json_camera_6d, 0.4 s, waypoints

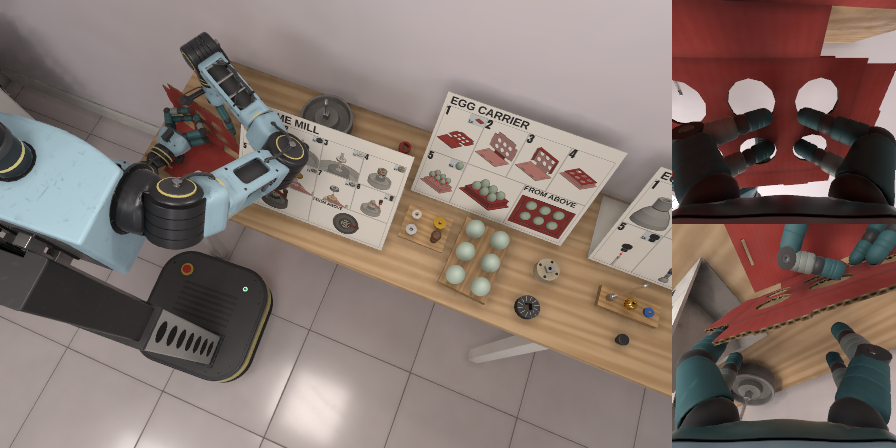R -281 -292 1253, 4 35 94, -57 -76 31, 99, tips 19 -58 131, 19 57 131, -19 58 131, -19 -58 131. L -375 -298 1309, 52 -79 31, -85 -50 17, 21, tips 19 19 111, 19 -18 108, -19 -17 108, -19 18 110. Base. Camera 1235, 0 -33 -95
{"right": {"position": [-0.281, -0.292, 1.253], "rotation": [-0.823, 0.544, -0.163, -0.567, -0.763, 0.311], "gripper": 0.099, "thumb": [0.019, -0.058, 0.131], "index": [0.019, 0.057, 0.131], "middle": [-0.019, 0.058, 0.131], "ring": [-0.019, -0.058, 0.131]}, "left": {"position": [-0.375, -0.298, 1.309], "rotation": [-0.022, 0.350, 0.937, -0.852, -0.497, 0.166], "gripper": 0.021, "thumb": [0.019, 0.019, 0.111], "index": [0.019, -0.018, 0.108], "middle": [-0.019, -0.017, 0.108], "ring": [-0.019, 0.018, 0.110]}, "base": [0.000, 0.000, 0.000]}

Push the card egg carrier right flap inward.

{"right": {"position": [-0.282, -0.286, 1.250], "rotation": [-0.826, 0.540, -0.163, -0.562, -0.765, 0.314], "gripper": 0.100, "thumb": [0.020, -0.058, 0.130], "index": [0.019, 0.057, 0.131], "middle": [-0.019, 0.058, 0.131], "ring": [-0.019, -0.058, 0.131]}, "left": {"position": [-0.375, -0.298, 1.312], "rotation": [-0.021, 0.352, 0.936, -0.856, -0.489, 0.164], "gripper": 0.006, "thumb": [0.019, 0.006, 0.101], "index": [0.019, -0.002, 0.098], "middle": [-0.019, -0.001, 0.099], "ring": [-0.019, -0.002, 0.090]}, "base": [0.000, 0.000, 0.001]}
